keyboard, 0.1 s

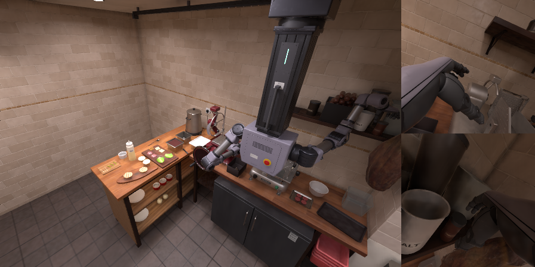R 1259 448 1041, 35 93 12, 92 -36 11, 76, tips 15 1 125, 25 92 125, 5 93 125, -15 92 122, -38 92 108. L 514 898 1324, 91 41 -7, -21 30 -93, 96, tips 15 12 123, 26 -105 124, 5 -106 125, -16 -106 122, -40 -102 103. Base. Camera 2211, 1 50 86, 100 -3 0

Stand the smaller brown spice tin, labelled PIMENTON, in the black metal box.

R> d7 f1 w3 i2 e3 j1
